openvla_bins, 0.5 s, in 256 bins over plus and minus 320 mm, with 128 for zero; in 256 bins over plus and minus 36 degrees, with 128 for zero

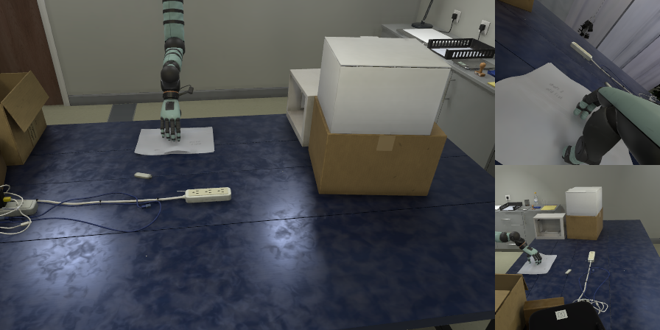R -287 -127 1592, -2 84 55, 11 54 -83, 57, tips 14 13 125, 24 84 126, 5 85 125, -14 82 122, -35 82 109. Base. Camera 1019, 2 -84 -55

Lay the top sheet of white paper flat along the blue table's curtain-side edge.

128 128 129 128 128 128 130 128 128 128 128 126 128 128 126 128 128 125 128 129 126 128 128 128 128
